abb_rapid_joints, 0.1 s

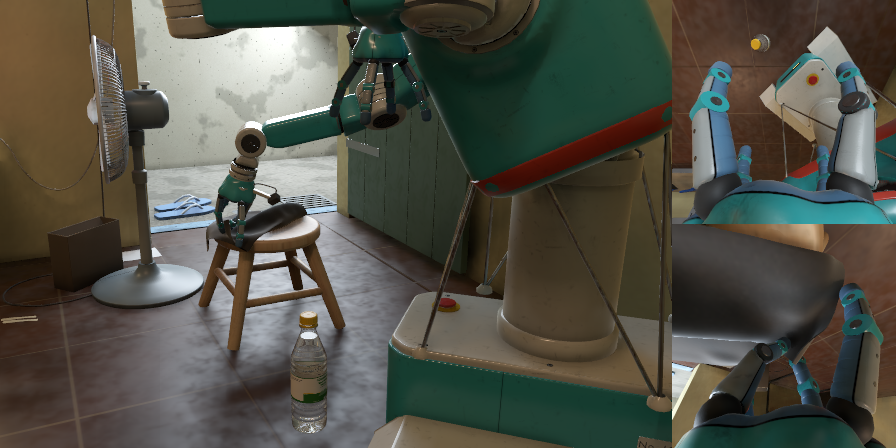R joints 74 34 -42 49 48 -60 -24, 713 -279 256, 30 3 -95, 64 74 22, 0, tips 0 1 123, 76 0 121, 0 9 126, -81 0 120. L joints 116 20 -64 126 -86 101 41, 290 -12 562, 0 0 -100, 0 -100 0, 126, tips 0 73 123, 73 0 123, 0 -73 123, -73 0 123. Torso joints 6. Camera 29 930 670, 32 -91 -28, -94 -33 1
T_ROB_R: MoveAbsJ [73.6,34.4,-41.6,49.0,48.4,-60.2,-23.7], vmax, fine, tool0;
T_ROB_R: g_MoveTo 0.0;
T_ROB_R: Set_thumb [0.0,1.0,123.2];
T_ROB_R: Set_index [75.6,0.0,121.5];
T_ROB_R: Set_middle [0.0,9.2,126.2];
T_ROB_R: Set_ring [-80.5,0.0,120.3];
T_ROB_L: MoveAbsJ [115.5,19.8,-63.6,126.4,-85.6,100.6,41.3], vmax, fine, tool0;
T_ROB_L: g_MoveTo 126.1;
T_ROB_L: Set_thumb [0.0,72.7,123.1];
T_ROB_L: Set_index [72.8,0.0,123.1];
T_ROB_L: Set_middle [0.0,-72.8,123.1];
T_ROB_L: Set_ring [-72.8,0.0,123.1];
Set_torso [5.9];

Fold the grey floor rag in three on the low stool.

T_ROB_R: MoveAbsJ [73.4,36.1,-40.9,50.8,48.5,-61.7,-21.9], vmax, fine, tool0;
T_ROB_R: Set_thumb [0.0,15.7,113.6];
T_ROB_R: Set_index [75.3,0.0,121.6];
T_ROB_R: Set_middle [0.0,-18.1,107.5];
T_ROB_R: Set_ring [-84.5,0.0,117.5];
T_ROB_L: MoveAbsJ [115.6,19.8,-63.6,126.4,-85.6,100.6,41.4], vmax, fine, tool0;
